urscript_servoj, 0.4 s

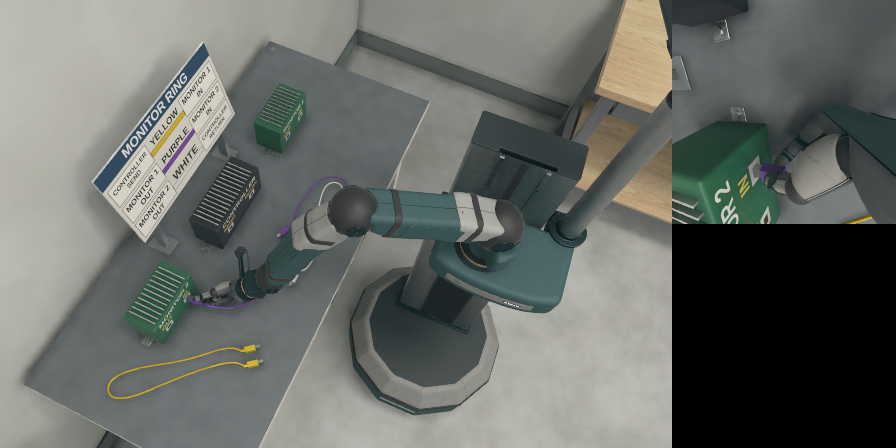R joints 61 65 91 -22 167, 390 -616 47, 59 -80 -12, -20 0 -98, 0, tips 17 37 123, 16 59 125, 7 44 70. Torso joints 713. Base. Camera 726 -138 1454, -43 -15 -89, -39 92 3
servoj([1.0686, 1.1274, 1.5875, -0.3914, 2.9190])
rq_move(255)
set_thumb([0.017, 0.037, 0.123])
set_index([0.016, 0.059, 0.125])
set_middle([0.007, 0.044, 0.070])
set_torso([0.713])
set_base([0.000, 0.000, 0.0000])

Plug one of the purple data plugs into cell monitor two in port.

servoj([1.0737, 1.1324, 1.5574, -0.3638, 2.9211])
set_thumb([0.019, 0.064, 0.111])
set_index([0.022, 0.029, 0.110])
set_middle([0.007, 0.044, 0.065])
set_base([0.000, 0.000, 0.0006])
